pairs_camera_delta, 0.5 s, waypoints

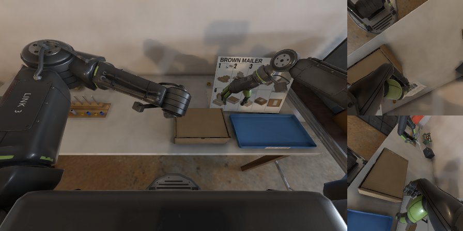R 285 -62 558, 13 60 79, -96 -13 26, 60, tips 15 10 125, 22 84 125, 4 85 125, -13 84 121, -27 87 109. L -30 -69 516, -13 -61 78, -4 -78 -62, 0, tips 14 -41 123, 20 -51 125, 2 -51 125, -12 -47 122, -27 -49 109. Base. Head 0 55. Camera 1295, 0 -57 -82

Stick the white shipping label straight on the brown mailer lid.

R: position x=+0 y=+0 z=+0 rotation rx=+0.1 ry=+0.0 rz=+0.0 grip=+1 thumb thumb_x=+0 thumb_y=+0 thumb_z=+0 index index_x=+0 index_y=+0 index_z=+0 middle middle_x=+0 middle_y=+0 middle_z=+0 ring ring_x=+0 ring_y=+0 ring_z=+0 | L: position x=+133 y=+66 z=-42 rotation rx=-2.7 ry=+3.9 rz=+5.1 thumb thumb_x=+4 thumb_y=-27 thumb_z=-13 index index_x=-1 index_y=+20 index_z=-10 middle middle_x=+2 middle_y=+9 middle_z=-5 ring ring_x=+0 ring_y=+0 ring_z=+0 little little_x=+0 little_y=+0 little_z=+0 | base forward=+0 left=+0 turn_left=+0.0 | head pan=-0.1 tilt=+0.0
